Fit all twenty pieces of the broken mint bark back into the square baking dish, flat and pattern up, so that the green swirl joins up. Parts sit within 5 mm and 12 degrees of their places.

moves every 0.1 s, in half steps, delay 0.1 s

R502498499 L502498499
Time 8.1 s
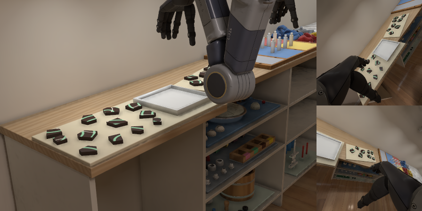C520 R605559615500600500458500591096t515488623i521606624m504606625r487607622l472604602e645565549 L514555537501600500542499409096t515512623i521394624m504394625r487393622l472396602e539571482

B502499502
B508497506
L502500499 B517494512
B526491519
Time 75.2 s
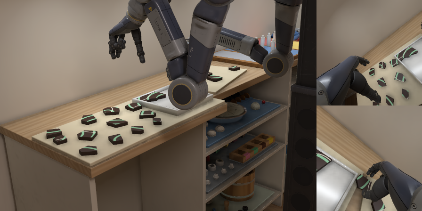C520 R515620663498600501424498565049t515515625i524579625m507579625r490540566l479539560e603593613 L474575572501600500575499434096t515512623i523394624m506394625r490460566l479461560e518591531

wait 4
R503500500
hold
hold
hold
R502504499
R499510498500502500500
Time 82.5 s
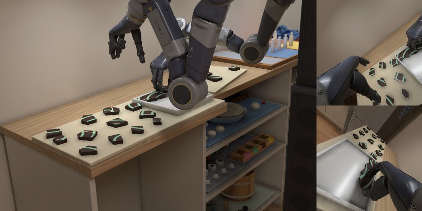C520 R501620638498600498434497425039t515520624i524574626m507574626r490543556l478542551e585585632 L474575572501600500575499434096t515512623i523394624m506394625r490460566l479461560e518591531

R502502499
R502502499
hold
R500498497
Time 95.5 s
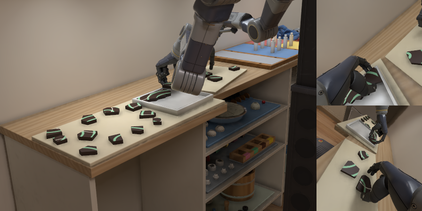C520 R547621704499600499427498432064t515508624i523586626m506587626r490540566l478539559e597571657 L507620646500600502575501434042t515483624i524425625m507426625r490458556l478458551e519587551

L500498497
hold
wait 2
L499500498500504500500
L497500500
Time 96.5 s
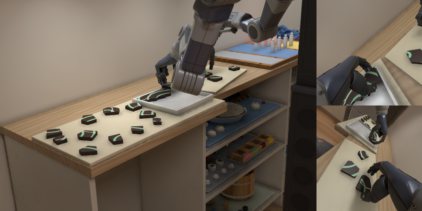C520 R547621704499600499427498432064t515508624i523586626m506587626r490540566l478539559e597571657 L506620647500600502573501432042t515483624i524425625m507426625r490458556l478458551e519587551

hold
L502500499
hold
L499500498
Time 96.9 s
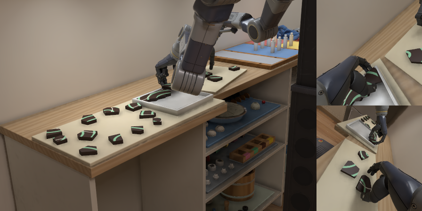C520 R547621704499600499427498432064t515508624i523586626m506587626r490540566l478539559e597571657 L506621647500600501573501432042t515483624i524425625m507426625r490458556l478458551e519587551

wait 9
L500498497
L502498496
L503498497
L503498497
hold
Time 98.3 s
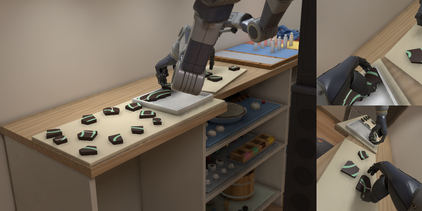C520 R547621704499600499427498432064t515508624i523586626m506587626r490540566l478539559e597571657 L507621647500600501573501432042t515483624i524425625m507426625r490458556l478458551e519587551

Lt501493500i499504500m499504499
Lt500498500i500501500m500501500
Lt500501500i500499500m500499500
Lt500502500i500498500m500497500
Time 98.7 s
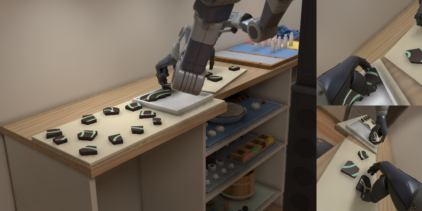C520 R547621704499600499427498432064t515508624i523586626m506587626r490540566l478539559e597571657 L507621647500600501573501432043t516484624i524425625m506426625r490458556l478458551e519587551

Lt500503500i500496500m500496500
Lt500504500i500495500m500496500
Lt500503500m500495500r500500503l500501504
Lr500501504l500501503
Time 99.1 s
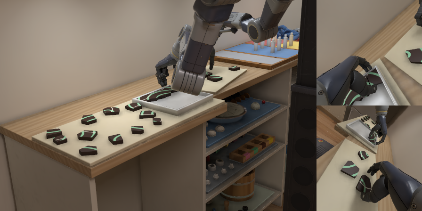C520 R547621704499600499427498432064t515508624i523586626m506587626r490540566l478539559e597571657 L507621647500600501573501432052t515487624i524420625m507421625r490458556l478458551e519587551

Li500499500r500500505l501502506
Lr500501504l500501503
Lr500500503l500500503
Ll500500502
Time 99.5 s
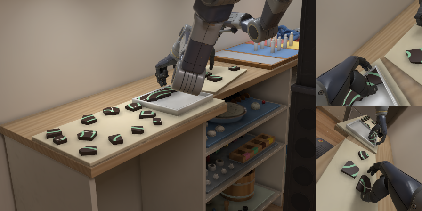C520 R547621704499600499427498432064t515508624i523586626m506587626r490540566l478539559e597571657 L507621647500600501573501432055t515488624i524419625m507418625r490459562l478460557e519587551

Lr500500502l501501502
Ll501500501
Lr500500502l501500501
Lr500501501l500500501
Lr500501501
Lr500501501
hold
L500496497
L500488497
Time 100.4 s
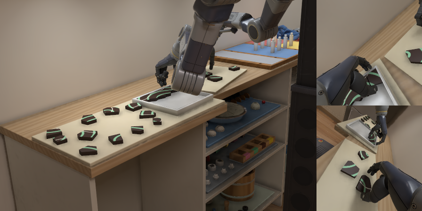C520 R547621704499600499427498432064t515508624i523586626m506587626r490540566l478539559e597571657 L507621647500600501573501432055t515488624i524419625m507418625r490460566l479461560e519587551

L498478494
L487466482
L477460467500498500500
L464468452500496500500
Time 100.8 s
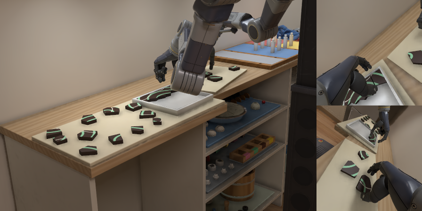C520 R547621704499600499427498432064t515508624i523586626m506587626r490540566l478539559e597571657 L504614643500600502573501432055t515488624i524419625m507418625r490460566l479461560e519588549

L454478442500494500500
L450488435500494500500
L447492432500494500500
L443496430498494501500
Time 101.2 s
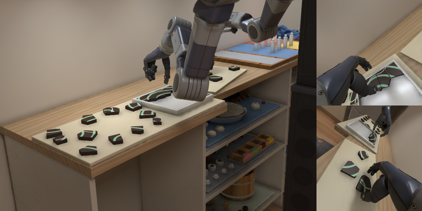C520 R547621704499600499427498432064t515508624i523586626m506587626r490540566l478539559e597571657 L493611630500600502576501435055t515488624i524419625m507418625r490460566l479461560e521591540

L443498430498494501500m500501500
L446500433500494500500
L447502435500494500500
L448508436500494500500
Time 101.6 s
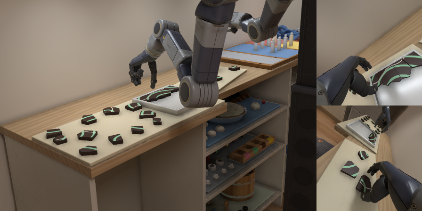C520 R547621704499600499427498432064t515508624i523586626m506587626r490540566l478539559e597571657 L480611616500600502579501439054t515488624i524419625m506419625r490460566l479461560e527593532

L455518441500496500500
L468532456
L479542473501498502500
L491536487
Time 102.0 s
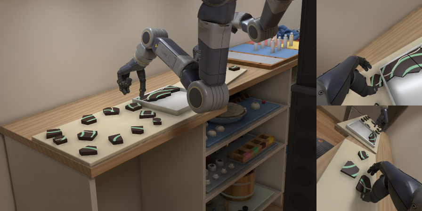C520 R547621704499600499427498432064t515508624i523586626m506587626r490540566l478539559e597571657 L473618606500600502580502441054t515488624i524419625m506419625r490460566l479461560e533594527

L498524494
L500512497
L500504497
hold
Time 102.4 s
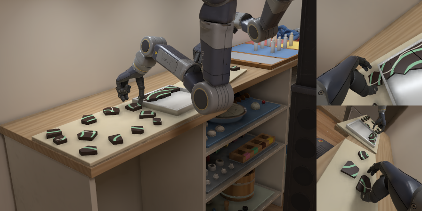C520 R547621704499600499427498432064t515508624i523586626m506587626r490540566l478539559e597571657 L472621606499600502581502441054t515488624i524419625m506419625r490460566l479461560e534594526

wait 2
L502504499500498500500
L503512497
L503516497498500501500
L502516496
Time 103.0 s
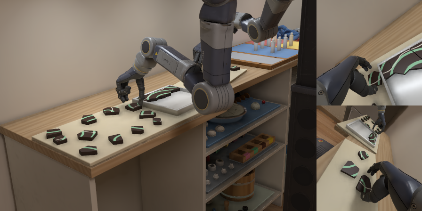C520 R547621704499600499427498432064t515508624i523586626m506587626r490540566l478539559e597571657 L472623606499600502581502442054t515488624i524419625m506419625r490460566l479461560e535594526

L500514497500500500500
L500512497
hold
L500502497
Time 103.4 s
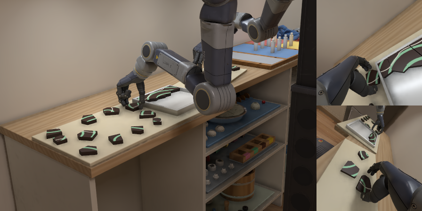C520 R547621704499600499427498432064t515508624i523586626m506587626r490540566l478539559e597571657 L473626606499600501581502441054t515488624i524419625m506419625r490460566l479461560e536594525

Lt500496500i500504500m500504500
Lt500495500i500505500m500505500
Li500505500m500505500
Lt499496500i500505500m500505500
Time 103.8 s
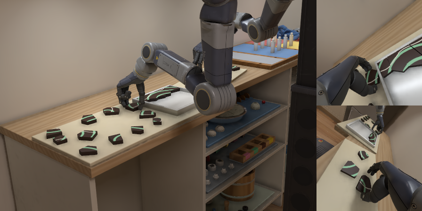C520 R547621704499600499427498432064t515508624i523586626m506587626r490540566l478539559e597571657 L472626606499600501581502441047t516485624i524423625m506423625r490460566l479461560e536594525

Lt499496500i500505500m500505500
Lt499500500i499500500m499500500
Lt501495499i499501499m500501499r500500499l500500499
Lt501490499i499503500m500503499r500500497l501500497
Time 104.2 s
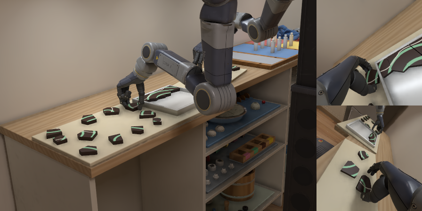C520 R547621704499600499427498432064t515508624i523586626m506587626r490540566l478539559e597571657 L472626606499600502581502441045t515485625i524425625m506425625r490460566l479461560e536594525

Lt501491499i500504500
Li500505500m500505499r500500497
Lt500492499i500506499r500500497l500500497
hold
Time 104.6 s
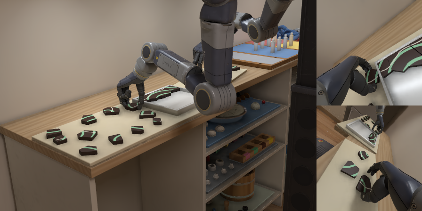C520 R547621704499600499427498432064t515508624i523586626m506587626r490540566l478539559e597571657 L472626606499600502581502441043t515483624i524425626m506425625r490460562l479461557e536594525

Lr500500497
Lr500500497l500499498
hold
hold
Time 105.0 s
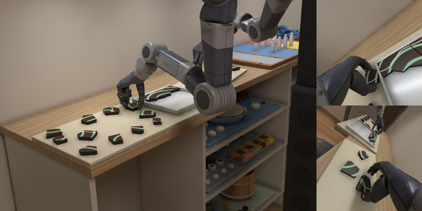C520 R547621704499600499427498432064t515508624i523586626m506587626r490540566l478539559e597571657 L472626606499600502581502441042t515483624i524425625m506426625r491460558l479460553e536594525

L499488496t501491499r499499498l500499498
L498478491
L494466490
L495456491r500498499l500499499
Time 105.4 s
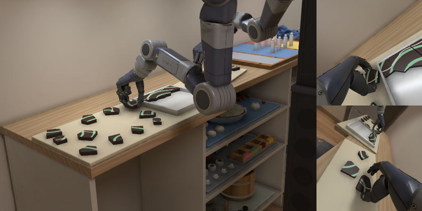C520 R547621704499600499427498432064t515508624i523586626m506587626r490540566l478539559e597571657 L472622605499600502581502441042t515483624i524425625m506426625r490459557l478459551e535594526

L505450493
L520448499500498500500
L543458511499496498500
L562472521499494498500
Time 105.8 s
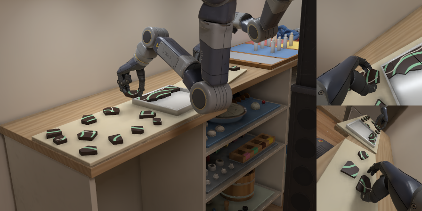C520 R547621704499600499427498432064t515508624i523586626m506587626r490540566l478539559e597571657 L476612605499600501582501443042t515483624i524425625m506426625r490457556l478458551e533594527

L570492524
L566510522500496500500
L548530517
L529542509502498499500
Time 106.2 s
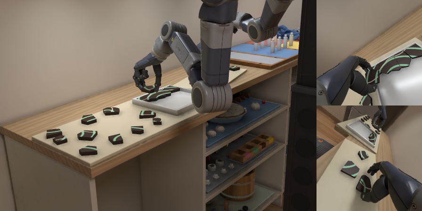C520 R547621704499600499427498432064t515508624i523586626m506587626r490540566l478539559e597571657 L490613610499600501584501445042t515483624i524425625m506426625r490457556l478458551e534594526

L513538502
L503528497
L499516496
hold
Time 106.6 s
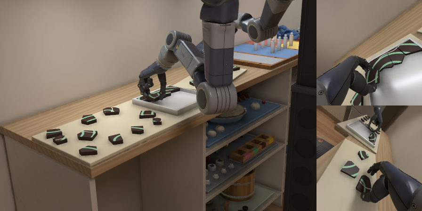C520 R547621704499600499427498432064t515508624i523586626m506587626r490540566l478539559e597571657 L491620611500600502584501446042t515483624i524426625m506426625r490457556l478458551e537594524

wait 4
L499500496
L497502497
L497504497
L499506498
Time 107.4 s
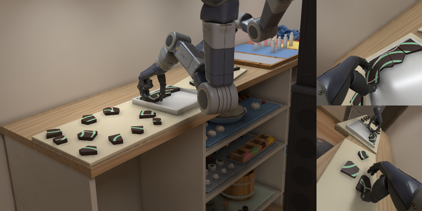C520 R547621704499600499427498432064t515508624i523586626m506587626r490540566l478539559e597571657 L491621611500600502584501446042t515483624i524426625m506426625r490457556l478458551e537594524

L500506497
hold
hold
hold
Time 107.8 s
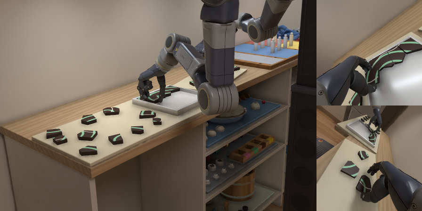C520 R547621704499600499427498432064t515508624i523586626m506587626r490540566l478539559e597571657 L491621611500600502584501446042t515483624i524426625m506426625r490457556l478458551e538594524

L499500498
hold
L499500498
hold
L499502498
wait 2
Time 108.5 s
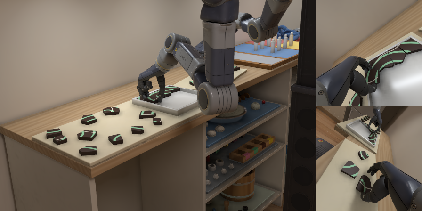C520 R547621704499600499427498432064t515508624i523586626m506587626r490540566l478539559e597571657 L490622611500600502584501446042t515483625i524426625m506426625r490457556l478458551e537594524

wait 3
L500500497
hold
L500498497
hold
hold
Lt500493499i500503500m500503500
Lt500498500i500501500m500501500
Lt500501500i500499500m500499500
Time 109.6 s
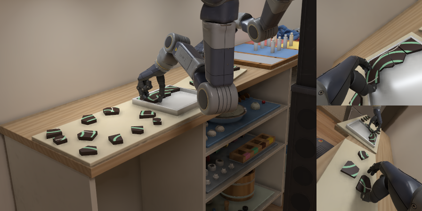C520 R547621704499600499427498432064t515508624i523586626m506587626r490540566l478539559e597571657 L490621611500600502584501446043t515484625i524425626m506426625r490457556l478458551e537594524

Lt500502500i500498500m500498500
Lt500503500i500497500m500497500
Lt500504500i500496500m500496500
Lt500503500i500496500m500495500r500500503l500502504
